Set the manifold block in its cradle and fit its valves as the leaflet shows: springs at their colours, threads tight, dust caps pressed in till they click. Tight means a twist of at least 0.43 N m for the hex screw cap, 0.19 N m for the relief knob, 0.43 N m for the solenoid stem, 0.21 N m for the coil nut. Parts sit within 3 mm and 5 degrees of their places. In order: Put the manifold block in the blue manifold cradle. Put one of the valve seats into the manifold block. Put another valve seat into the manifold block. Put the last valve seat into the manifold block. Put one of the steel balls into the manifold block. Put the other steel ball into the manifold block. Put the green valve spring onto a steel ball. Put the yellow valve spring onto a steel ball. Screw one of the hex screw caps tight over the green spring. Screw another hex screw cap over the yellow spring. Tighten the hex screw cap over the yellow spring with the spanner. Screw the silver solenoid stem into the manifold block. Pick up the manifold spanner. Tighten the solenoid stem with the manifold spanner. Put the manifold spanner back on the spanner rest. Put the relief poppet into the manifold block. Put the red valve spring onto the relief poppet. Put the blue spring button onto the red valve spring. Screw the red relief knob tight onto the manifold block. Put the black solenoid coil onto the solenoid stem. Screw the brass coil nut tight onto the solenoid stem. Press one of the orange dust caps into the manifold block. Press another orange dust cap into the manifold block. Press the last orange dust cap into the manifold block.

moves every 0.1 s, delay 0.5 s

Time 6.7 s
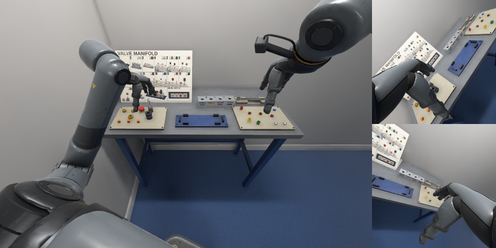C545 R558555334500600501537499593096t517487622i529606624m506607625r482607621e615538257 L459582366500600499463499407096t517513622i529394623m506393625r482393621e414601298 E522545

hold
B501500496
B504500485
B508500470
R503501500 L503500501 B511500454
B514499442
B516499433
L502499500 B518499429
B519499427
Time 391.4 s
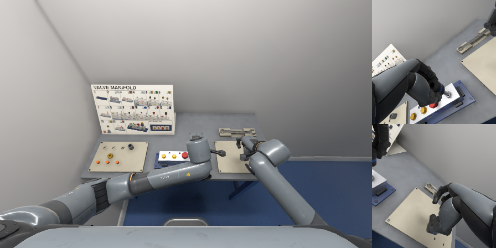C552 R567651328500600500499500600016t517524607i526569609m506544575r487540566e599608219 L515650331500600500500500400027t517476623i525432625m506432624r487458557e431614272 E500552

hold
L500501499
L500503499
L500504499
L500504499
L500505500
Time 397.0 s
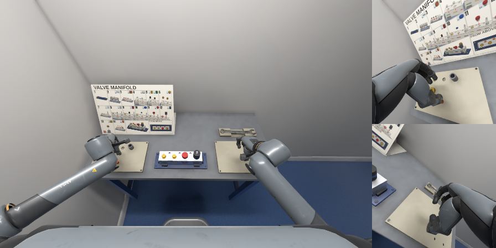C552 R567651328500600500499500600016t517524607i526569609m506544575r487540566e599608219 L411658335501600500555499416039t517481623i526425625m506426625r487460567e382589236 E500552

L488505503
L497501501501499501500
hold
hold
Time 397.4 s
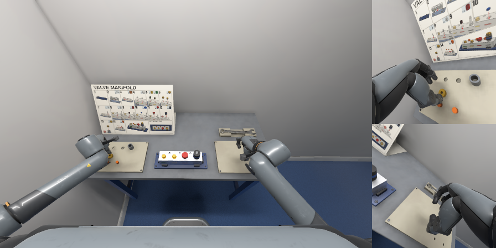C552 R567651328500600500499500600016t517524607i526569609m506544575r487540566e599608219 L394665339500600500565500424039t517481623i526425625m506426625r487460567e383590237 E500552

hold
hold
L501507499
L503514497
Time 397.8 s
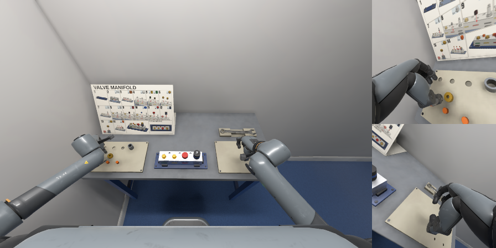C552 R567651328500600500499500600016t517524607i526569609m506544575r487540566e599608219 L387668340500600500568500427039t517481623i526425625m506426625r487460567e383591238 E500552

L505522496
L506527495
L506528496
L504525497500500500500
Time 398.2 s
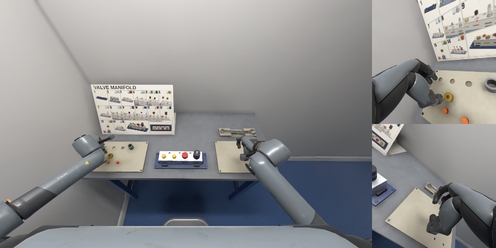C552 R567651328500600500499500600016t517524607i526569609m506544575r487540566e599608219 L387668340500600501568501427039t517481623i526425625m506426625r487460567e383591238 E500552

L502519499
L500512500
L500506500
hold
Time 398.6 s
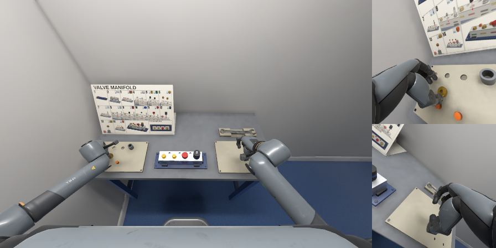C552 R567651328500600500499500600016t517524607i526569609m506544575r487540566e599608219 L389678338500600500568500427039t517481623i526425625m506426625r487460567e386595238 E500552

hold
hold
L500501500
L500500499t500500501i500500499
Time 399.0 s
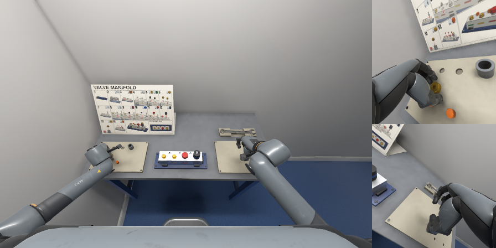C552 R567651328500600500499500600016t517524607i526569609m506544575r487540566e599608219 L390685338500600500568500427039t517482623i526426625m506426625r487460567e390600239 E500552

hold
L500500500
L500500500e498497502
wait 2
Lt500496500i500501501m500503500
Lt500493500i499507501m500509500
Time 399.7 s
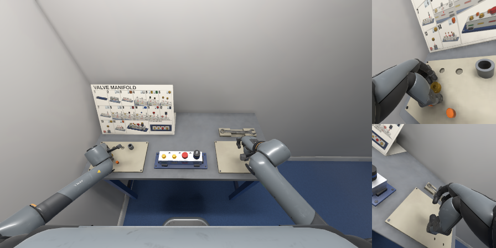C552 R567651328500600500499500600016t517524607i526569609m506544575r487540566e599608219 L390685338500600500568500427038t517480624i526426624m506426625r487460567e390600239 E500552

Li499511500m500510500
Lt500494500i499506500m500505500
Lt500494500i500505500m500503500
Lt500496498i500502499m500502499
